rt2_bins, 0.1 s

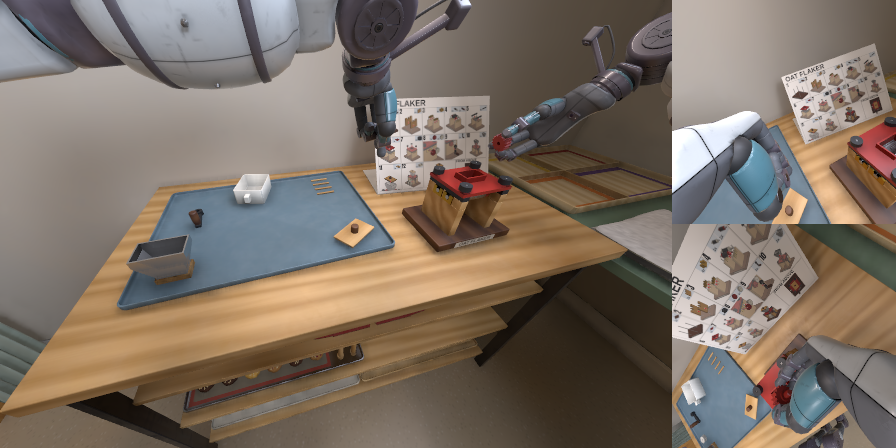R 735 -445 231, -13 94 -31, 41 -23 -88, 26, tips 21 32 153, 34 77 155, 9 79 154. L 707 -145 232, 2 -25 -97, -100 -9 0, 0, tips 30 -52 101, 26 -59 153, 8 -54 93. Camera 263 -9 400, 78 -8 -62, -11 -99 0

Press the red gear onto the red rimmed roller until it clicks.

0 128 117 126 129 129 129 232 128 128 128 128 128 128 128 128 128 125 117 127 131 128 127 255 128 128 128 128 128 128 128 128 128
